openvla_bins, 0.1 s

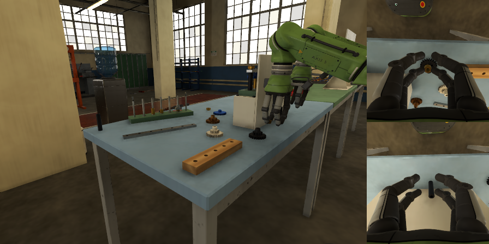R 469 -81 844, -4 94 34, -70 22 -68, 30, tips 18 -23 147, 18 23 147, -18 23 147, -18 -23 146. L 307 -8 676, 0 95 30, -70 21 -68, 12, tips 18 14 147, 18 -14 147, -18 -14 146, -18 15 147. Base. Camera 1118, -3 -96 -27

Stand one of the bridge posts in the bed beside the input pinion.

124 131 130 128 128 128 61 128 128 128 128 128 128 128 128 128 128 128 128 128 128 128 128 128 128 25 128 128 128 128 128 128 128 128 128 128 128 128 128 128 128
